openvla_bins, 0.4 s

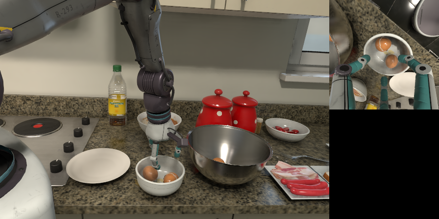R -5 129 648, 7 85 52, -99 14 -9, 63, tips 0 -38 124, 33 19 123, -33 19 123. Camera 458, 6 -94 -35

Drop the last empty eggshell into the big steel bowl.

135 160 148 135 130 123 134 128 128 128 128 128 128 128 128 128
